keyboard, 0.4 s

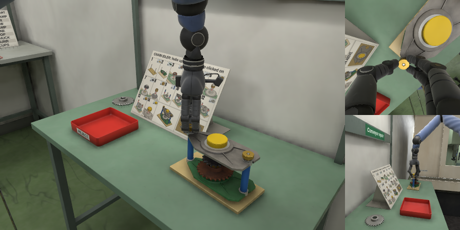R 57 407 776, 0 100 -1, -15 -1 -99, 17, tips 0 -20 175, 15 19 177, -15 20 178. Base. Camera 562, 0 44 90, 100 0 0

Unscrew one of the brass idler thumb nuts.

> a2 q42 x15
